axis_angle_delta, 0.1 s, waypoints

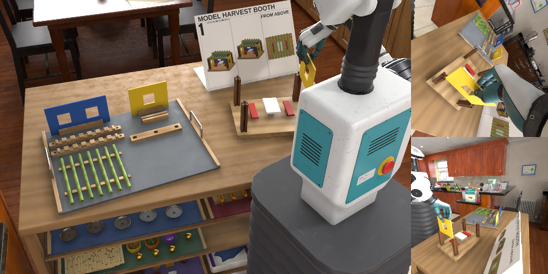R 496 -402 246, 17 -9 -98, 29 96 -4, 0, tips 15 40 125, 20 55 125, 4 52 125, -12 50 121, -27 51 109. Base. Camera -496 653 1076, 65 -41 -64, -55 -84 -2

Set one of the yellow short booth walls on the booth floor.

position: 0.1 0.0 -0.1; rotation: -0.14 -0.13 0.98 0.3; gripper: 0.0; thumb: 0.1 3.2 -1.6; index: -0.1 -2.2 -1.2; middle: 0.1 -0.9 -0.5; ring: 0.0 -0.2 -0.1
base: 0.0 0.0 0.0
